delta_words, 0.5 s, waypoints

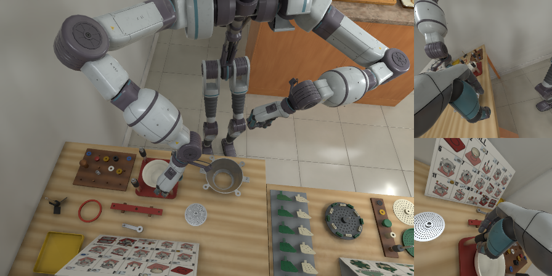R -125 984 333, -13 98 14, -67 2 -74, 23, tips 21 36 152, 33 80 154, 9 79 154. L 251 888 574, -2 100 2, 99 2 15, 23, tips 21 -28 153, 22 -88 154, 9 -54 93. Base. Camera 1113, 3 87 50, 100 -3 0

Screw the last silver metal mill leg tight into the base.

R left 1 up 1 away 2 tipnear 1 ccw 67 tipright 2 open 2t500500501i500501500m500502500 L right 0 tipaway 0 open 1t500500500i500500500m500500500 B500500500
